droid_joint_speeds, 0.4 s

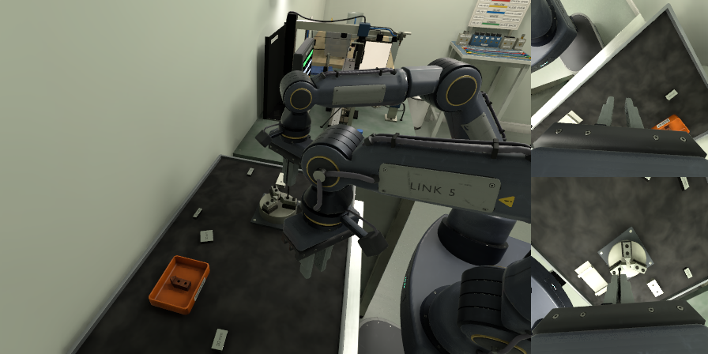R joints -45 55 -14 50 -5 87 141, 510 103 1082, 0 0 -100, 97 -24 0, 4. L joints 6 -3 2 104 -21 78 -29, 349 317 1101, 0 0 -100, 48 88 0, 20. Torso joints 521. Base. Camera 260 633 1530, 41 -68 -60, -85 -53 3

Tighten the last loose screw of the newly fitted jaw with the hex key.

[0.13, -0.01, 0.32, -0.02, -0.24, 0.04, -1.60, 1.00, 0.00, 0.00, 0.00, 0.00, 0.00, 0.00, 0.00, 0.82, 0.000, 0.000, 0.000, 0.000]
